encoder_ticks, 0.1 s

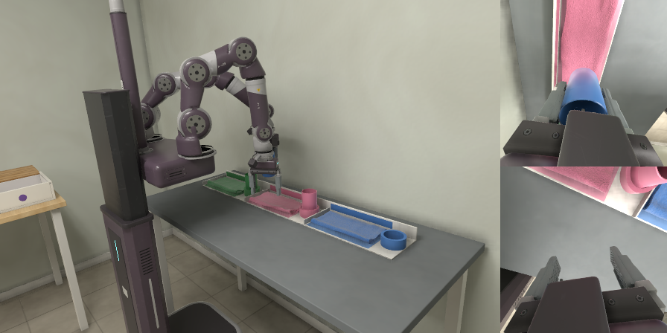R joints 26 8 51 116 4 5 -62, 271 -290 144, 0 1 -100, 53 -85 -1, 86. L joints -41 43 28 61 0 49 -50, 435 -134 186, -1 1 -100, -100 1 1, 57. Torso joints 782. Base. Camera -525 -1181 593, 61 74 -28, 76 -65 -7
2341,2136,2631,3371,2091,2104,1348,86,1586,2532,2365,2742,2051,2607,1477,57,782,0,0,2048

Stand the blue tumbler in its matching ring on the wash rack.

2375,2135,2630,3373,2022,2102,1383,86,1582,2565,2343,2706,2053,2625,1480,48,782,0,0,2048
